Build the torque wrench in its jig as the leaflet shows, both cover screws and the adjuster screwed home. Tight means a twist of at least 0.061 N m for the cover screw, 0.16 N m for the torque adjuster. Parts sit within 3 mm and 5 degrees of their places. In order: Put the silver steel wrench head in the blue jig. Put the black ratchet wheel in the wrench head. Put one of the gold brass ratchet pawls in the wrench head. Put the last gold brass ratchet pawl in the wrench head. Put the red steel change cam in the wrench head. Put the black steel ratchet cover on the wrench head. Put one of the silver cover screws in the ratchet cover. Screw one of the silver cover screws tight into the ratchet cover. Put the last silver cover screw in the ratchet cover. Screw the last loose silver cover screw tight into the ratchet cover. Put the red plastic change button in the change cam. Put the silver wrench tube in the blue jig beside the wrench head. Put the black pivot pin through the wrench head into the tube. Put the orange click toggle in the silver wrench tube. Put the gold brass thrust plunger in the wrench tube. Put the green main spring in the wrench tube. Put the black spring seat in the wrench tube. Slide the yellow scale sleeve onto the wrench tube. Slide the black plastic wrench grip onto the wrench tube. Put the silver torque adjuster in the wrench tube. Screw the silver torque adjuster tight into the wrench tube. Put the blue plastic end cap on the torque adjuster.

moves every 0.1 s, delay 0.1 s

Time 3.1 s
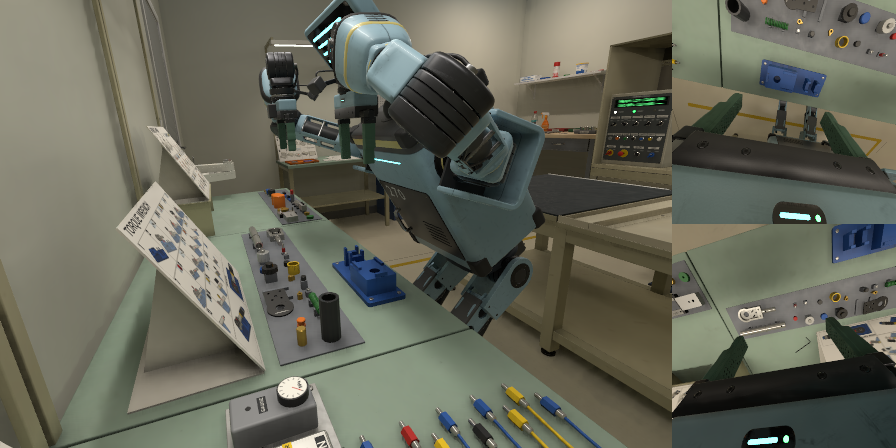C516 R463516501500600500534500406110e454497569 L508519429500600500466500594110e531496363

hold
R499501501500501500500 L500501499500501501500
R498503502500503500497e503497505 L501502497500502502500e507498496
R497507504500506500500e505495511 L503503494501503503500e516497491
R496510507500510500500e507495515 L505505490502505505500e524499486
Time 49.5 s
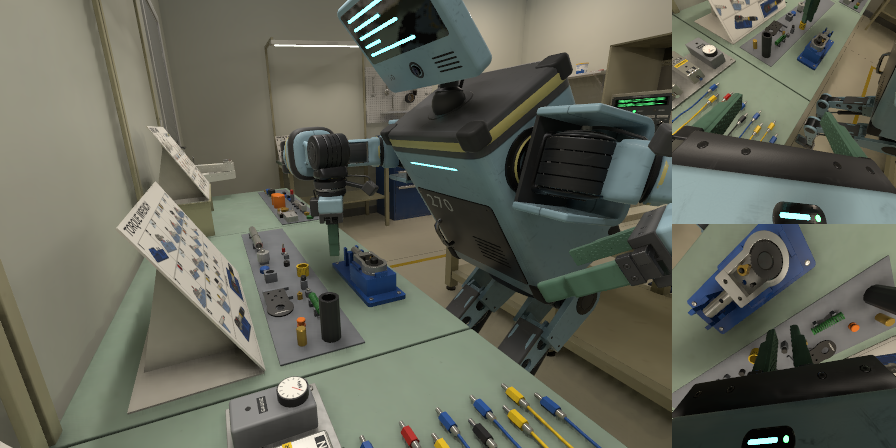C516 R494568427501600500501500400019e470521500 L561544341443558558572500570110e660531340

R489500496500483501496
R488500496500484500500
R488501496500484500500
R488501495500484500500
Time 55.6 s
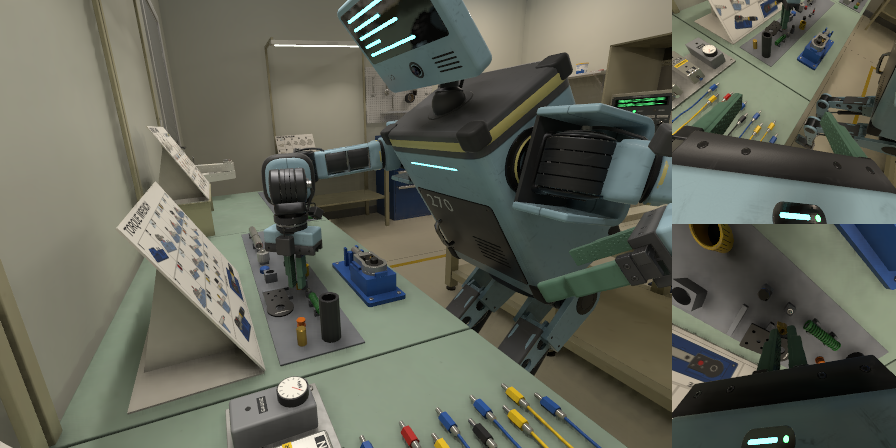C516 R473582418499600500593501463011e471529495 L561544341443558558572500570110e660531340

R501490500500517500500
R500489501500517500500
R500489501500517500500
R501490501500517500500
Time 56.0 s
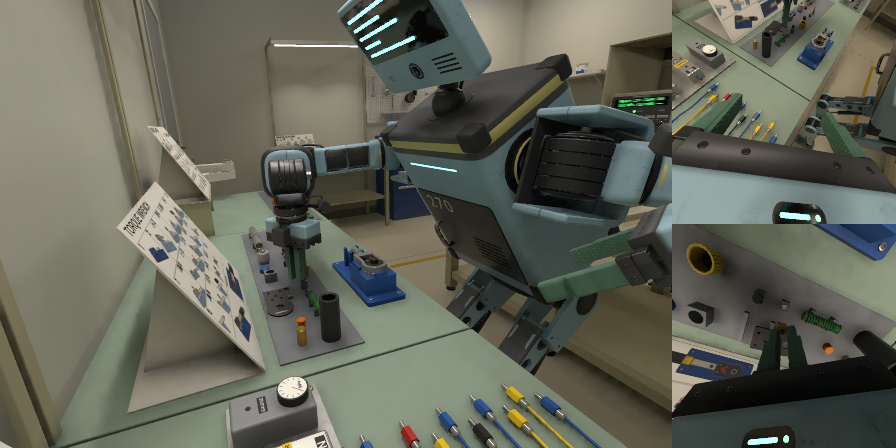C516 R474577418499600500581501441011e471526495 L561544341443558558572500570110e660531340

R501490501500517500500
R502490501500517500500
R503491501500517500500
R504491502500517500500
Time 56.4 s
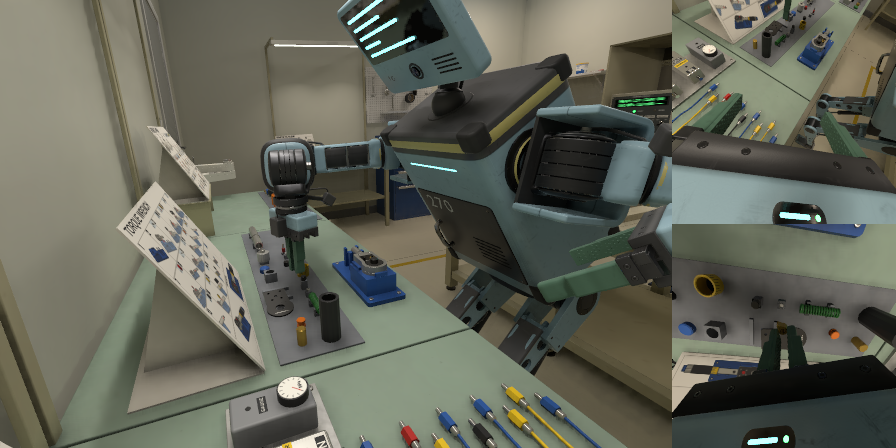C516 R474573419500600501562501422011e471524495 L561544341443558558572500570110e660531340

R505492503500517500500
R506493503500517500500
R507494503500517499500
R508494503500517499500
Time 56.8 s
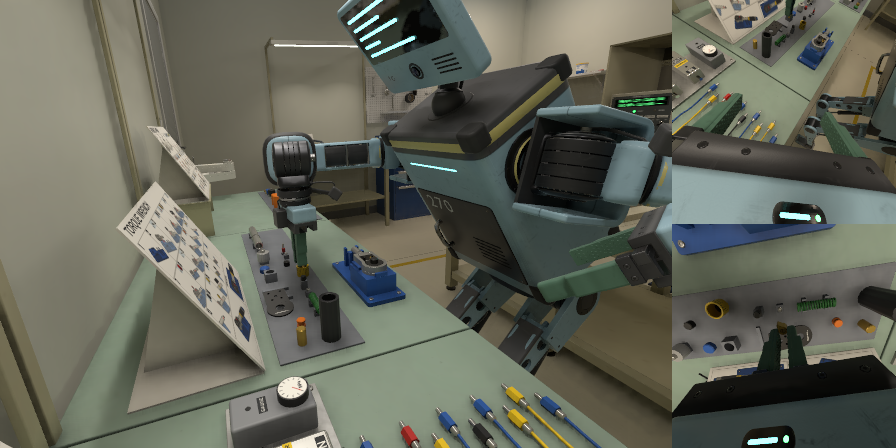C516 R476570420500600501539501408011e470522496 L561544341443558558572500570110e660531340

R509495503500517500500
R509497503500517500500
R509498504500517500500
R509498504500516500500
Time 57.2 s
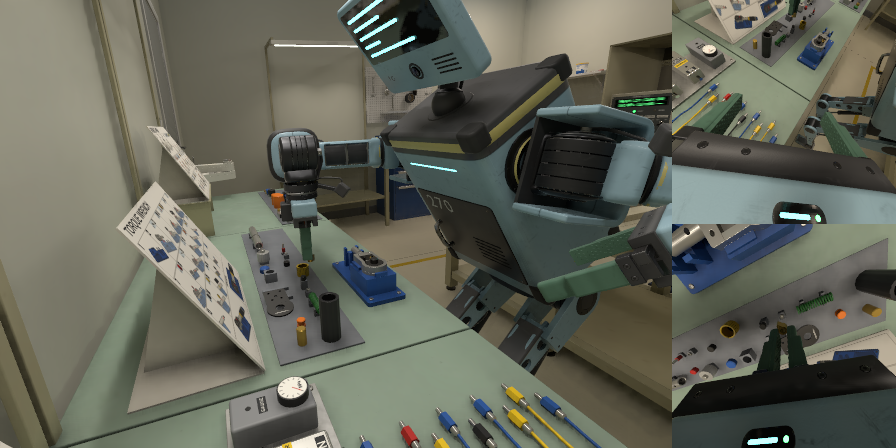C516 R480567421500600500514500401011e470522497 L561544341443558558572500570110e660531340

R509498504500516500500
R509499504500517500500
R510499504500517500500
R510500504500517500500
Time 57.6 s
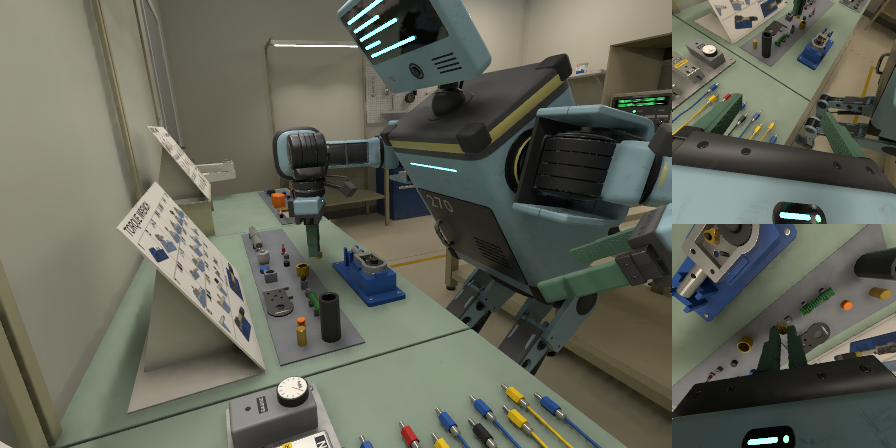C516 R484567423500600500488500401011e470521499 L561544341443558558572500570110e660531340

R509500504500517500500
R509499503500517499500
R509498503500517499500
R510499504500517500500
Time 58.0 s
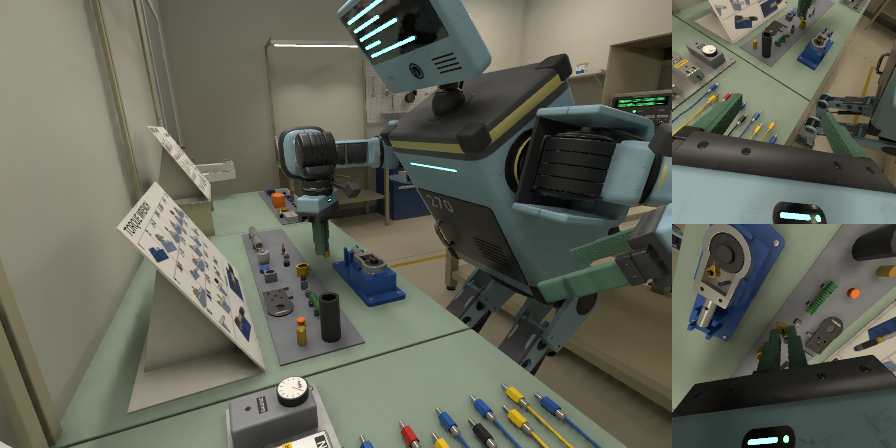C516 R488566425500600500462500407011e470521500 L561544341443558558572500570110e660531340

R510499504500517500500
R510499503500517500500
R510499503500517500500
R510499504500517500500
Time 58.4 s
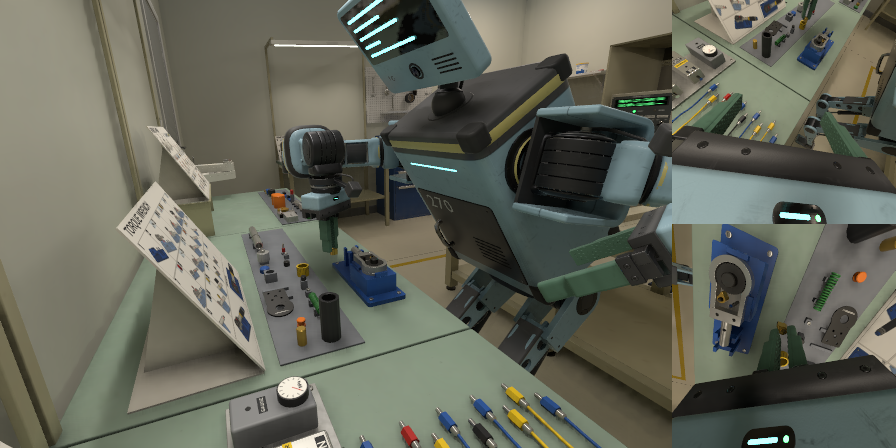C516 R492566427501600500439500421011e470521500 L561544341443558558572500570110e660531340

R509499504500517500500e500495502
R509499504500516500500
R509499504501517500500
R509499505500517499500
